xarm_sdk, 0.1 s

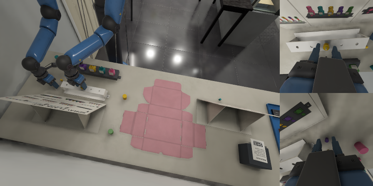R 484 -220 26, 0 1 -100, -25 -97 -1, 36. L 481 -1 94, 0 0 -100, -25 -97 0, 42. Base. Camera 813 396 827, -44 -3 -90, -18 98 6
right.set_servo_cartesian([483.8, -220.2, 26.0, -179.6, -0.2, -14.5])
right.set_gripper_position(326)
left.set_servo_cartesian([481.0, -1.5, 94.1, -179.8, 0.1, -14.4])
left.set_gripper_position(378)
base.move(0.0, 0.0, 0.0)

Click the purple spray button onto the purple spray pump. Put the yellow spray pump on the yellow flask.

right.set_servo_cartesian([484.0, -220.2, 14.6, -179.6, -0.3, -14.5])
right.set_gripper_position(323)
left.set_servo_cartesian([480.2, -1.3, 82.8, -179.8, 0.1, -14.4])
base.move(0.0, 0.1, 0.0)
